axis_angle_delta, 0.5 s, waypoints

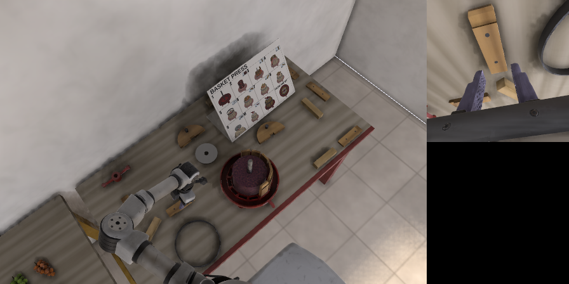R 673 -89 794, 2 38 -93, -100 6 0, 39. Base. Camera 214 -37 2147, 38 -22 -90, -63 -77 -8

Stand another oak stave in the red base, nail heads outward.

position: 0.2 0.0 -0.7; rotation: -0.72 -0.49 0.48 0.3
